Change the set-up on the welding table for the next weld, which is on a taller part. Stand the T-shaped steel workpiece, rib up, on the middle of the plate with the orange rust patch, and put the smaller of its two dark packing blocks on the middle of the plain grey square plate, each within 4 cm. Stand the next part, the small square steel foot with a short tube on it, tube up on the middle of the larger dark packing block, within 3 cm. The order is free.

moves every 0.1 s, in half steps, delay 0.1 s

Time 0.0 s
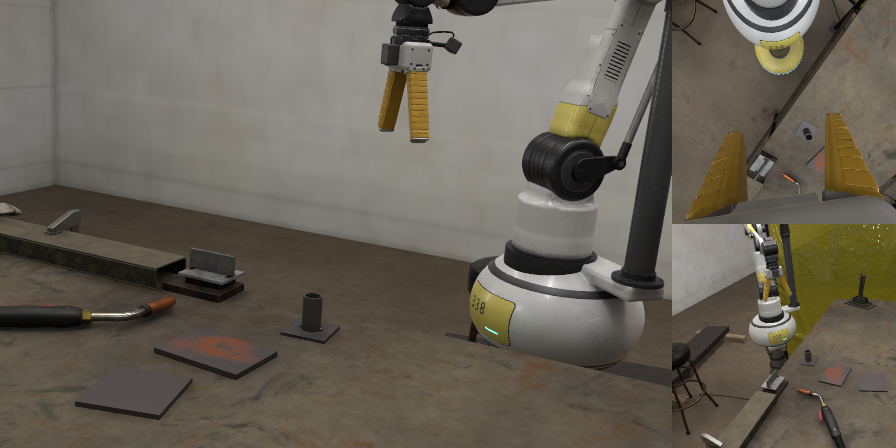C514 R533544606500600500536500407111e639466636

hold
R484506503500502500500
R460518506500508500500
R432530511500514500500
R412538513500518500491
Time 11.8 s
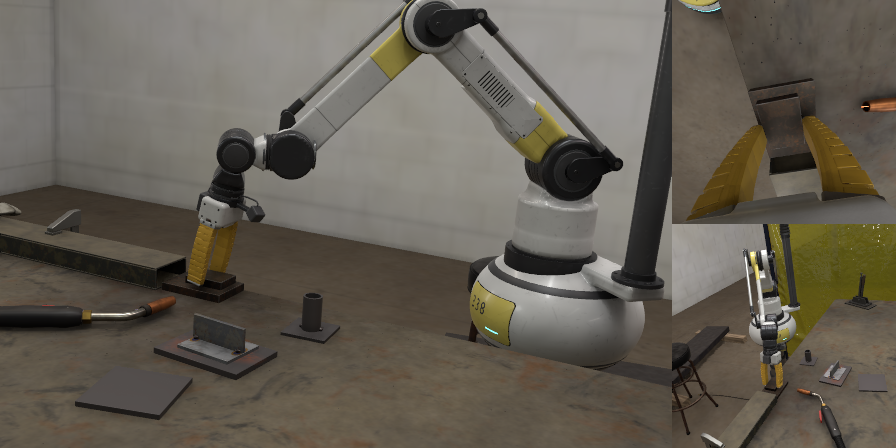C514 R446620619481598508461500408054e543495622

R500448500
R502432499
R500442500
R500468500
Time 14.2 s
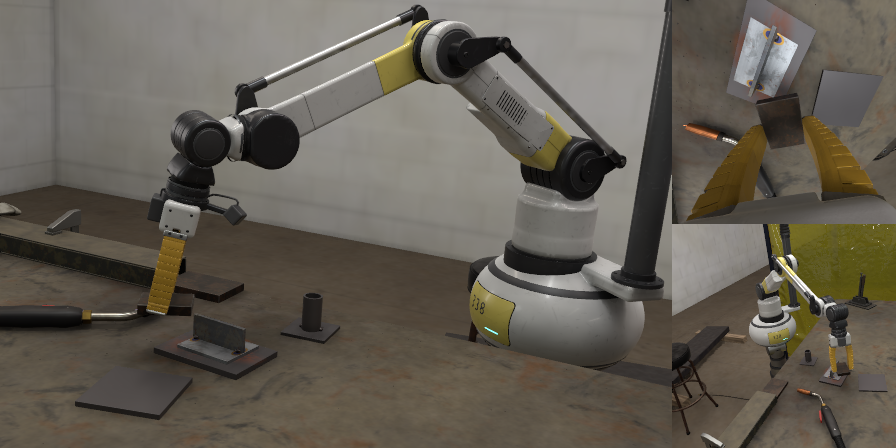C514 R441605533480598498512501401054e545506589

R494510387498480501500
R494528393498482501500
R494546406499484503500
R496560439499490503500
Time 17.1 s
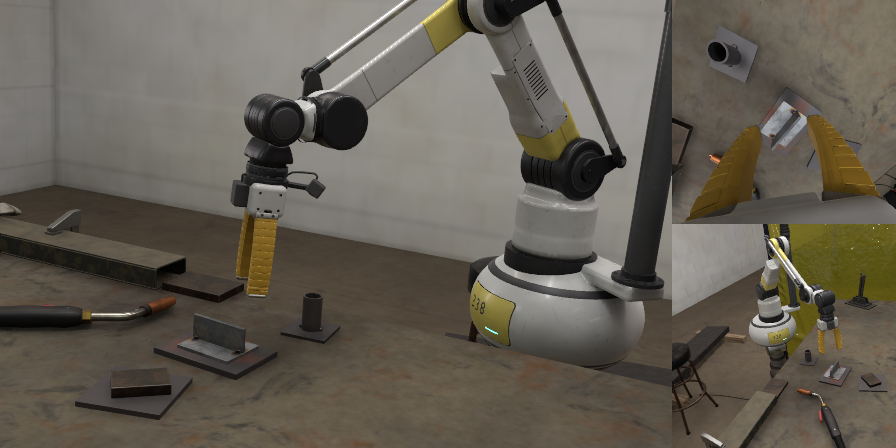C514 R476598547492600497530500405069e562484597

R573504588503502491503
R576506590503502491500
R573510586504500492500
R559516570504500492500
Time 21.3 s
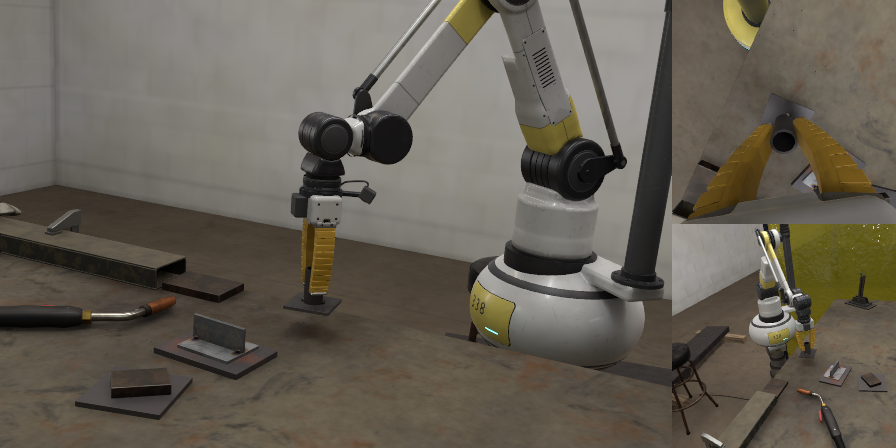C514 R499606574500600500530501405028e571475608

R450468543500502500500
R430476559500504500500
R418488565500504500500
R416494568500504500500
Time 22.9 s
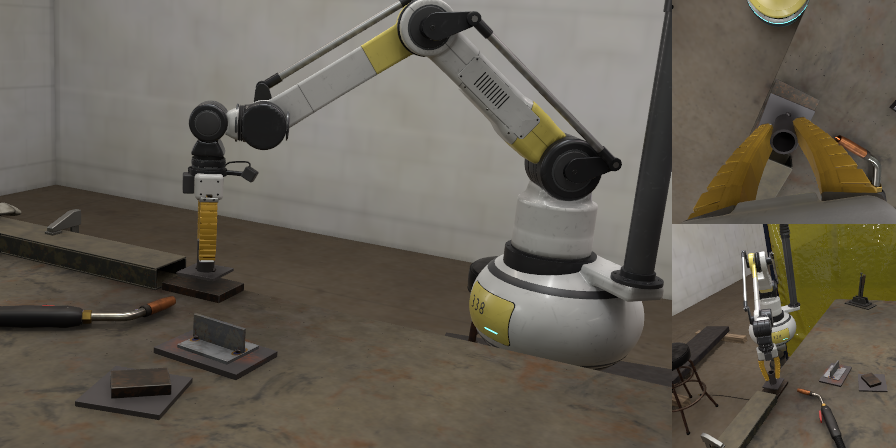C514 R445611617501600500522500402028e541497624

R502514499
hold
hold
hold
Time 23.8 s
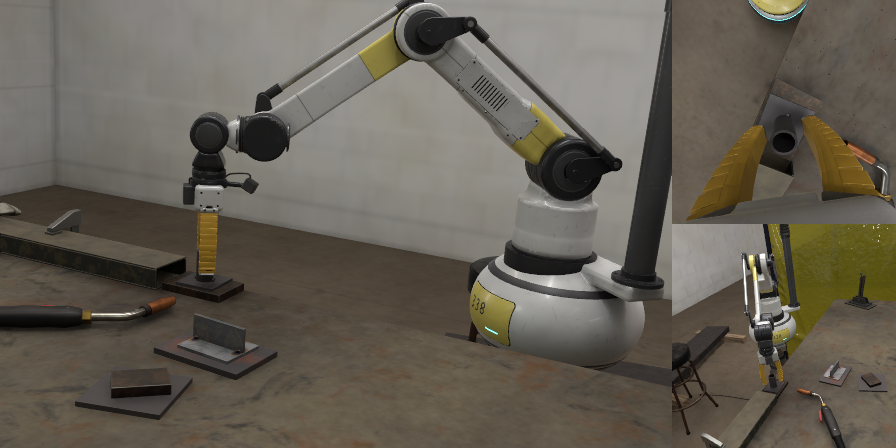C514 R445615617500600500522500402056e539498624

R502420499
R502406499500500500533
R500408500
R500424500
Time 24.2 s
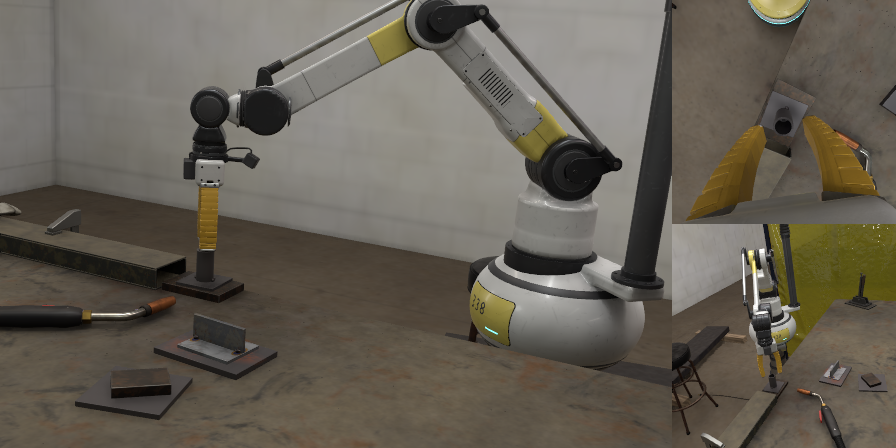C514 R445600617500600500522500402065e545492624

R500458500
R500486500
hold
hold
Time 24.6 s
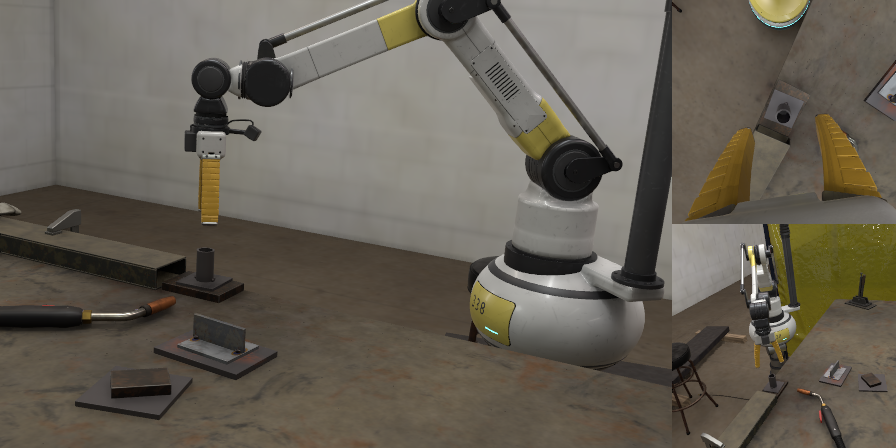C514 R445590617500600500522500402089e548488624

hold
hold
hold
hold
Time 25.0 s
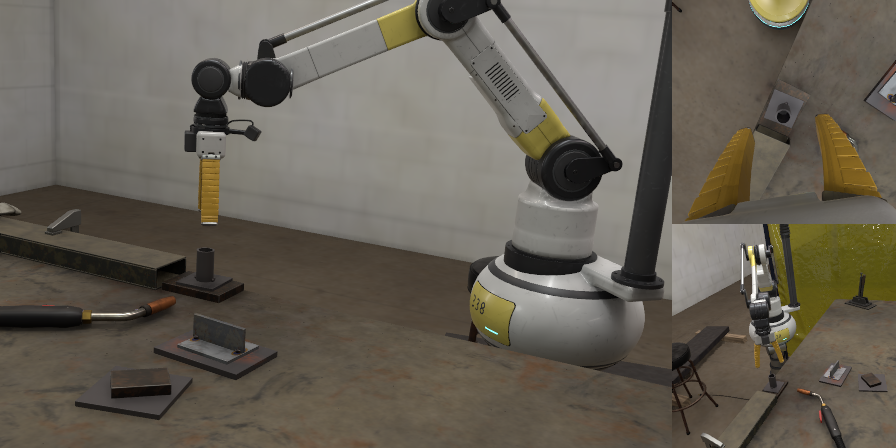C514 R445590617500600500522500402089e548488624

hold
hold
hold
hold
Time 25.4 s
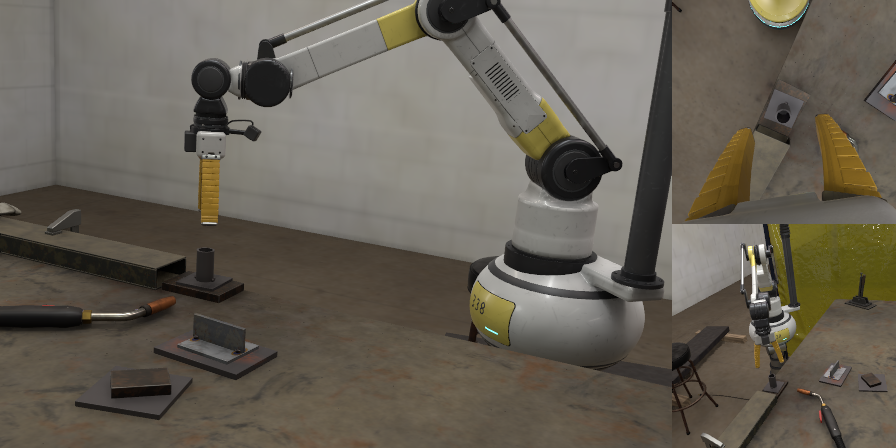C514 R445590617500600500522500402089e548488624

done
